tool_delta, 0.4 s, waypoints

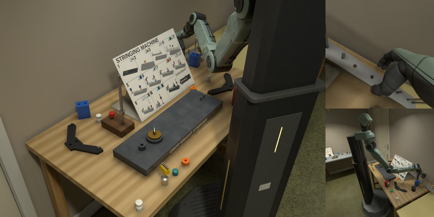R 77 841 1661, -2 100 -2, -72 0 69, 70, tips 20 12 149, 31 100 150, 8 101 150, -13 48 79. Base. Camera 895, 0 59 81, 100 -1 0

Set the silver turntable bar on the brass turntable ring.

R506498517500507501501t500500500i500500500m500500500r500500500
